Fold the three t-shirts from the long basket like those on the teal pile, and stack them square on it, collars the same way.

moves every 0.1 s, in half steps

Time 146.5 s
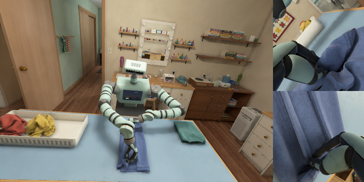C524 R502670378465582454590543506000t515539603i518549606m503537601e453621449 L502671447465594498593535506000t515461602i519451606m505457604e609631473

hold
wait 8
Rt503529481i498472485m501496497 Lt502472482i497527486m499509495
Rt500513493i499484493m500503500 Lt500488494i498515493m499501498
Rt498495500i500497498m500511503 Lt498506501i499502498m499494501
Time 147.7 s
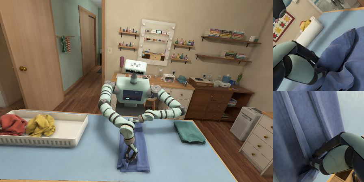C524 R503670378465582454590543506000t516539603i518549606m503538602e453621449 L502671447465594499593535506000t515462602i519451606m503457604e609631473

Rt497489502i499501499m500513504 Lt498511502i499498499m501491502
Rt496488502i499502499m501513504 Lt497513503m500492502
Rt497490502i499503500m501508502 Lt498510502i499497500
Rt499497500m500502500 Lt499503501i500499500m500499500
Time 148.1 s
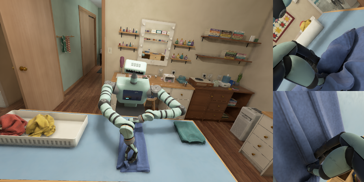C524 R503670377464582454590543506012t512527604i518551605m504552606e453621449 L502671447465593499593535506012t513473605i518449605m503448606e609631473

Ri500502500
Rt501496500i500506500m500504500 Lt500504500i500494501m500495500
Rm500504500
Ri500503500 Li500495500
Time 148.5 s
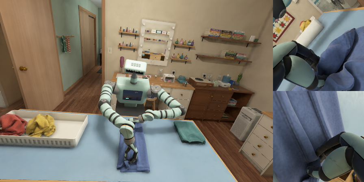C524 R503670377464582454590543506019t513524604i517556605m504555605e453621449 L502671447465593499593535506020t512477605i518445606m503444605e609631473

Rt500499500
hold
Rt500499500 Lt501500500i500501500m500501500
Rt500495500i500505500m500505500 Lt500505500i500496500m500495500
Lt500507500i500494500m500494500
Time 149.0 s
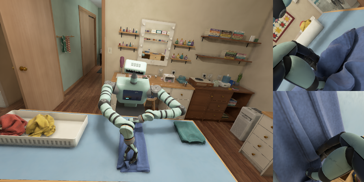C524 R503670377464582454590543506026t513521604i518559605m504559605e453621449 L502671447465593499593535506027t512480605i518441605m503441606e609631473

Rt500496500
hold
hold
hold
R501490507 L500488504
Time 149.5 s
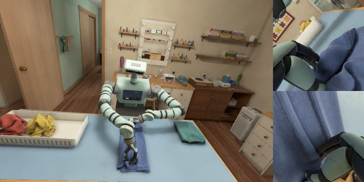C524 R503670377464582454590543506031t513518604i518561605m504561605e453621449 L502671447465593499593535506035t512485605i518437605m503437606e609631473

R506478513e503484499 L505476504
R510470519 L509468504
R510468519 L511466504
R510468519 L509466504
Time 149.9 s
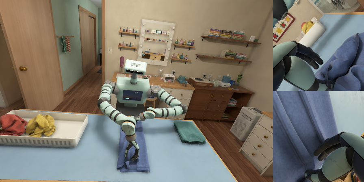C524 R505665380464581454590543506031t513518604i518561605m504561605e452617448 L505666447465594498593535506035t512485605i518437605m503437606e611627473

R510470519t500499500 L507466503
R496466520501506496500 L515464500501494496500
R478458521506518491500 L526460495504486491500
R466452525509524489500m500501500 L531458493503482486500
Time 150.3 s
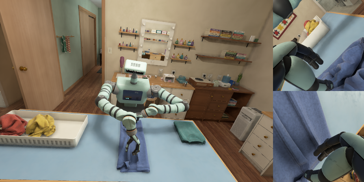C524 R504658384464583458592540501031t513517604i518561605m504561605e447613448 L509658447468595498594532511035t512485605i518437605m503437606e614620475

R462452526510524487500i500501500 L531456493504482484500
R461452523510526487500t500499500 L531456493504482484500
R461454521510526487500 L532456491503482486500
R463454522510526487500 L532456491503482486500
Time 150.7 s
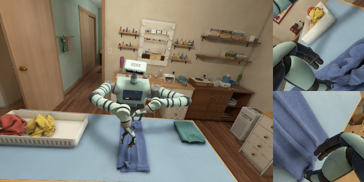C524 R496649390466589470594531485033t513517604i518562605m504562605e435608449 L518649444479598497594521525035t512485605i518437605m503437606e617609479

R464454524510526487500m500501500 L532456491504482484500
R464454526510526487500t500499500i500501500 L532458491504482484500
R464454526510526487500 L532458491504482484500
R462454524510526487500 L532458491506482485500
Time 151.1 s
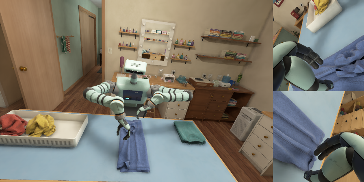C524 R489639397471594483592523468034t512516604i518563605m503563605e425602453 L526640442491600498592510539035t512485605i518437605m503437606e618599482

R462452524510524487500 L532456491503482486500t500499500
R469450533508526490500t500499500m500501500 L529454492505478487500t501500500
R481446546509528495500 L525448493506474490500t500499500
R487444553510526497500i500501500e482454523 L522446494508472490500t500501500i500499500m500499500
